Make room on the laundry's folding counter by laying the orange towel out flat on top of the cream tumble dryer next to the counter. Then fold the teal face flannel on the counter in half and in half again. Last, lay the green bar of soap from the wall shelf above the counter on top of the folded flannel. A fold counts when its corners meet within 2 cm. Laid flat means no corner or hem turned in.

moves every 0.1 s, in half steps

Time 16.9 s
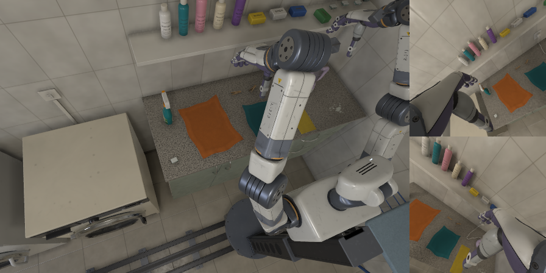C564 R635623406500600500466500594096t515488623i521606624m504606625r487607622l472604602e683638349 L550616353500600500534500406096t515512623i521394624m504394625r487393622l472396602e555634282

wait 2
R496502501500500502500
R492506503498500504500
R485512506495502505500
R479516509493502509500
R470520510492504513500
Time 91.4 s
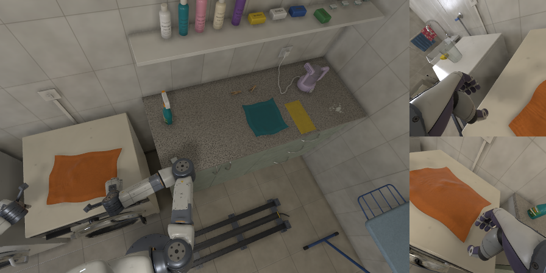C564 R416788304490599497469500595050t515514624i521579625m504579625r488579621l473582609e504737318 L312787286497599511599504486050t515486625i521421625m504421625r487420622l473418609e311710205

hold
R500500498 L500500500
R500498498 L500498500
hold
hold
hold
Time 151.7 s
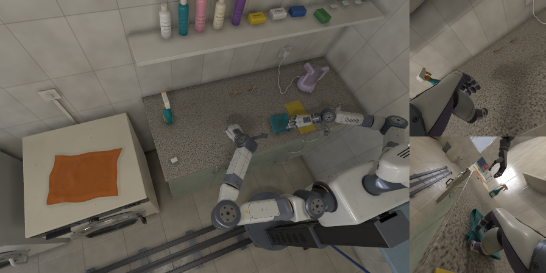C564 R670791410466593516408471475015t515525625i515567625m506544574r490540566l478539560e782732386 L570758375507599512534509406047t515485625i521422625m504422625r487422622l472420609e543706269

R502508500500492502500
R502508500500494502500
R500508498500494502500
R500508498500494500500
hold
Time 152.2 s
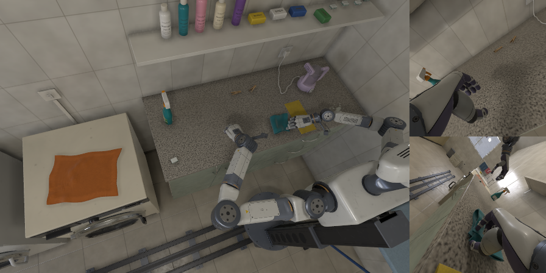C564 R670793410465593514409470470015t515526625i515568625m506544574r490540566l478539560e782734385 L570758375507599512534509406047t515485625i521422625m504422625r487422622l472420609e543706269

R500502500500498500500
hold
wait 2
Ri504494501
hold
hold
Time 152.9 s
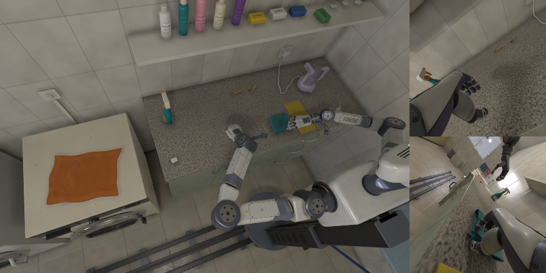C564 R670793410464592514410470470014t515525625i518564626m506544574r490540566l478539560e782735385 L570758375507599512534509406047t515485625i521422625m504422625r487422622l472420609e543706269

Ri503492499
hold
hold
hold
hold
hold
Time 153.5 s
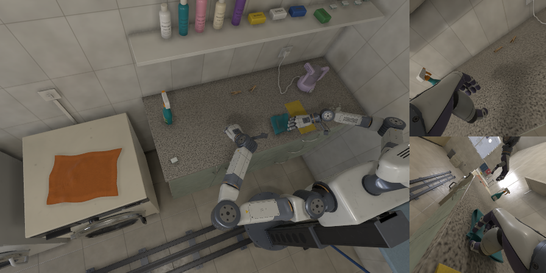C564 R670793410464592514410470470011t515525625i521558626m506544574r490540566l478539560e782735385 L570758375507599512534509406047t515485625i521422625m504422625r487422622l472420609e543706269

R502502500500512500500
R502502500500524500500
R500502500500532500500e507468505
R500498500500530500500
R498484500500520500500
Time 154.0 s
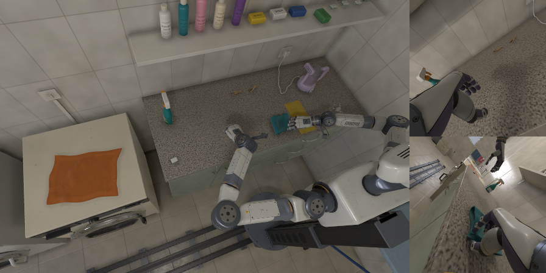C564 R670793410468593520405470488010t515525625i521558626m506544574r490540566l478539560e783730386 L570758375507599512534509406047t515485625i521422625m504422625r487422622l472420609e543706269

R499470504
R498456516497498494500
R496450530494494485500e483468520
R491448539492490481500e468464530
R490452543491490479500
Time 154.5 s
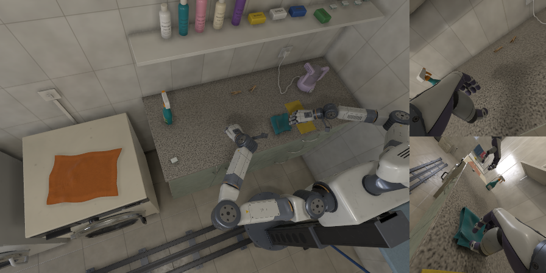C564 R670783415476596516403478486010t515525625i521557625m506544574r490540566l478539560e781724389 L570758375507599512534509406047t515485625i521422625m504422625r487422622l472420609e543706269

R491460539490490481500
R494468531494492485500
R498482518497496492500
hold
hold
hold
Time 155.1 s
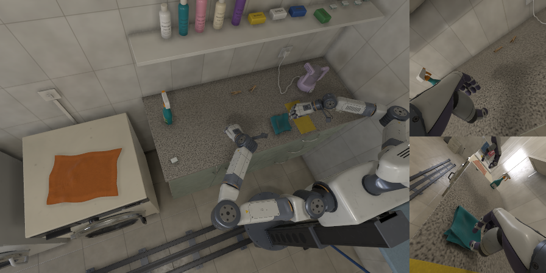C564 R669777420484598511402486483010t515525625i521557625m506544574r490540566l478539560e775720393 L570758375507599512534509406047t515485625i521422625m504422625r487422622l472420609e543706269

R496504483506500497500i497507501
R490508466513498496500t500488500i496523500
R486510454519496496500t500482500i496529500
R486510452518496498500i496522499
R486510452518498498500
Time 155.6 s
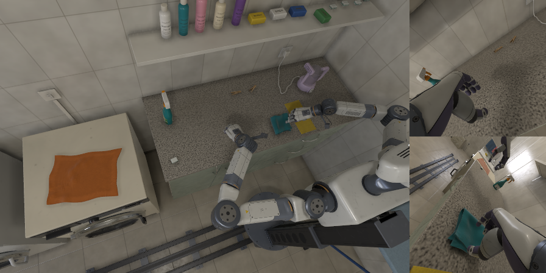C564 R667779413486597521403490480038t515511625i517583626m506544574r490540566l478539560e775719393 L570758375507599512534509406047t515485625i521422625m504422625r487422622l472420609e543706269

R488512454519498496500
R487518458516498498500
R488524466512498498500
R489530476
R492530487
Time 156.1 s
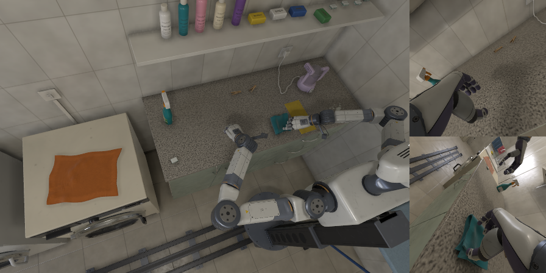C564 R664784405487594532403495478043t515507625i515586625m506544574r490540566l478539560e773722394 L570758375507599512534509406047t515485625i521422625m504422625r487422622l472420609e543706269

R497522494
L500500500
hold
hold
hold
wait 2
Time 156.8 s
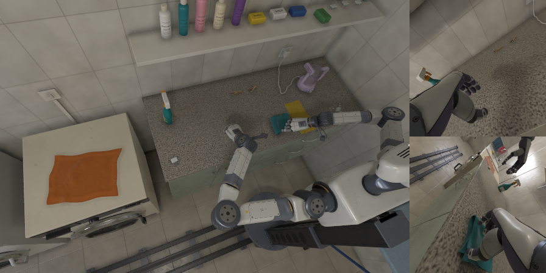C564 R664786404487594532403495478043t515507625i515586625m506544574r490540566l478539560e773724394 L570758375507599512534508406047t515485625i521422625m504422625r487422622l472420609e543706269

R500506498510494501500
R503512494518488504500
R505518489525484507500e513512490
R505518489527484508500e516516488
R505520489527484508500
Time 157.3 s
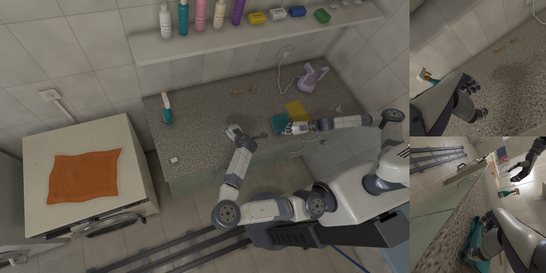C564 R664789403481588543405495469043t515507625i515586625m506544574r490540566l478539560e775726392 L570758375507599512534508406047t515485625i521422625m504422625r487422622l472420609e543706269

R503518490526486505500
R501516496520492505500
R500514502512500502500
R499514506504508501500
R497512506500510500500
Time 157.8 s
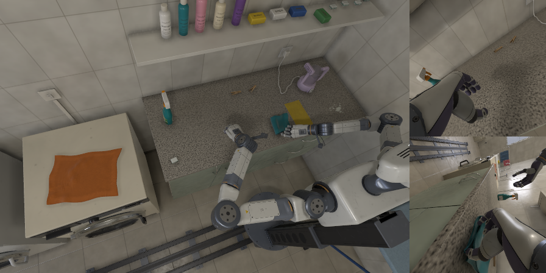C564 R664793403477581554406497465043t515507625i515586625m506544574r490540566l478539560e777732390 L570758375507599512534509406047t515485625i521422625m504422625r487422622l472420609e543707269

R495512505500510500500
R495510507500510498500
R497510506500508498500
R497510506500508498500
hold
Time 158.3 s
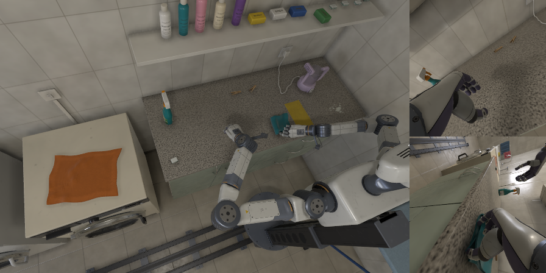C564 R664795404482581556404498472043t514507625i515586625m506544574r490540566l478539560e775736389 L570758375507599512534509406047t515485625i521422625m504422625r487422622l472420609e543707269

hold
hold
Rt500491500
Rt500489500
Rt500489500
Rt500491499
